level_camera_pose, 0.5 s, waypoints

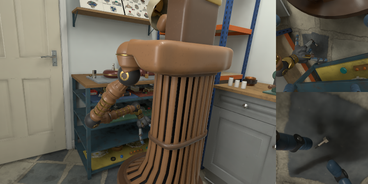R 430 1070 1555, 0 100 -1, 49 1 87, 44, tips 0 -37 168, 145 0 158, 0 27 163, -146 0 157. L 145 719 1373, 49 87 1, -62 36 -70, 195, tips 0 110 179, 110 0 179, 0 -110 179, -110 0 179. Base. Camera 1123, 1 24 97, 100 -6 0
R608767639500600499549501587044t500500500i500500500m500500500r500500500 L536680593549587501438536430195t500500500i500500500m500500500r500500500 B500500500

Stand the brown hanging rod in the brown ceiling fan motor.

R608771639500600500549500587025t500513496m500493500 Lt500499500m500501500r501500500
